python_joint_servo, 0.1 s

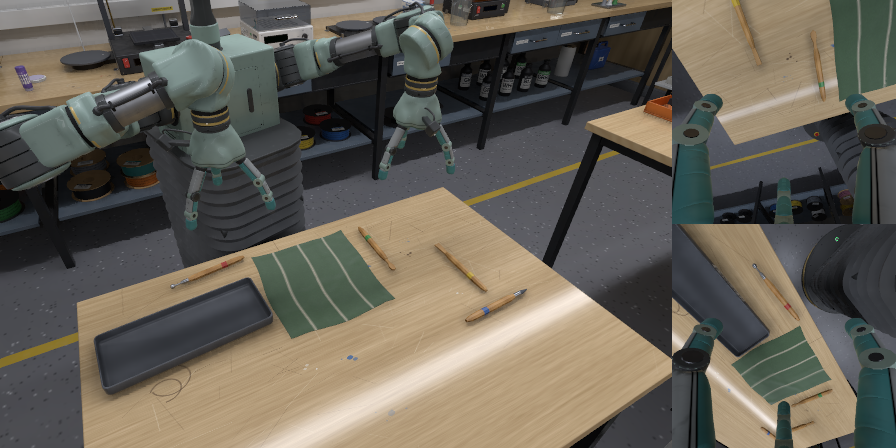R joints 105 43 -77 116 -118 133 104, 407 -195 180, 0 0 -100, -23 97 0, 142, tips 0 -82 147, 71 41 147, -71 41 147. L joints 113 30 -97 84 -112 119 -79, 537 172 183, 0 0 -100, -4 -100 0, 142, tips 0 82 147, 71 -41 147, -71 -41 147. Torso joints 280. Base. Camera 1031 -472 628, -60 52 -61, 66 75 0
right.servo_j([1.836, 0.759, -1.352, 2.028, -2.068, 2.323, 1.822])
right.gripper.move(0.142)
right.move_thumb(0.000, -0.082, 0.147)
right.move_index(0.071, 0.041, 0.147)
right.move_middle(-0.071, 0.041, 0.147)
left.servo_j([1.969, 0.531, -1.693, 1.467, -1.948, 2.085, -1.387])
left.gripper.move(0.142)
left.move_thumb(0.000, 0.082, 0.147)
left.move_index(0.071, -0.041, 0.147)
left.move_middle(-0.071, -0.041, 0.147)
torso.move(0.280)
base.move(0.000, 0.000, 0.000)

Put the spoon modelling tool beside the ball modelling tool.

right.servo_j([1.834, 0.788, -1.371, 2.059, -2.051, 2.290, 1.682])
left.servo_j([1.945, 0.513, -1.678, 1.480, -1.949, 2.057, -1.365])
